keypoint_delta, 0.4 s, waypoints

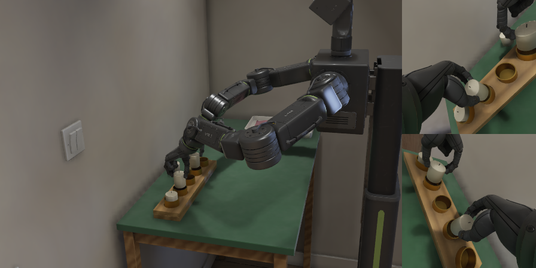R -58 644 1521, 0 100 -1, -97 0 -22, 34, tips 11 13 104, 19 59 106, 5 60 105, -9 36 47, -18 35 43. L -106 646 1369, 0 100 1, 89 0 -45, 33, tips 12 -14 105, 20 -60 105, 5 -60 105, -8 -36 47, -18 -35 43. Base. Camera 749, -2 35 94, 100 5 0

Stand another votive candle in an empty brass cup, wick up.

R502510500486499496516499503t502511499i500495499m500494499r500500500l500500500 L500509500487499507513499494t502484497i499509498m500506498r500500500l500500500 B500500500
